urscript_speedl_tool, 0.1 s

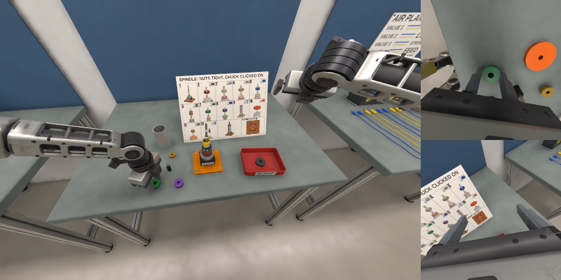R 278 224 427, 23 65 73, 95 0 -30, 110. L -210 491 252, 0 100 0, 19 0 98, 39. Base. Head 0 46. Camera 509, 0 72 70, 100 0 0

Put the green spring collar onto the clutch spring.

speedl(in_tool([0.000, 0.000, 0.000, 0.00, 0.00, 0.00]), a=5) # right
rq_move(0) # right
speedl(in_tool([-0.050, 0.051, -0.164, 0.00, 0.00, 0.00]), a=5) # left
rq_move(195) # left
set_base([0.000, 0.000, 0.00])
set_head([0.00, 0.00])
